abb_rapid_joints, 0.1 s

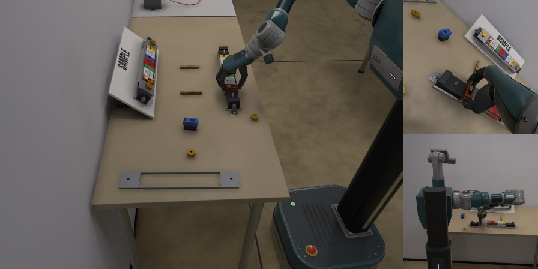R joints 93 82 -127 130 -157 51 -99, 419 -282 44, 3 -2 -100, 100 -8 3, 39, tips 14 20 124, 24 73 125, 6 74 125, -10 43 55, -22 42 51. Torso joints 640. Base. Camera 670 647 744, -11 -70 -70, -99 14 2
MoveAbsJ [93.1,82.2,-126.9,130.4,-156.7,51.5,-98.7], vmax, fine, tool0;
g_MoveTo 39.1;
Set_thumb [13.8,19.6,124.1];
Set_index [24.1,73.3,125.4];
Set_middle [6.3,74.0,125.1];
Set_ring [-10.4,42.6,55.5];
Set_little [-22.1,42.1,51.0];
Set_torso [639.8];
Set_base [0.0,0.0,0.0];

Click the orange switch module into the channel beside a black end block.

MoveAbsJ [92.7,82.0,-127.2,130.0,-156.9,51.0,-98.4], vmax, fine, tool0;
g_MoveTo 37.8;
Set_thumb [14.0,18.9,124.0];
Set_index [24.5,73.9,125.4];
Set_middle [6.4,74.5,124.9];
Set_ring [-10.6,42.8,55.2];
Set_little [-21.4,41.2,51.7];
Set_base [0.0,0.1,0.0];
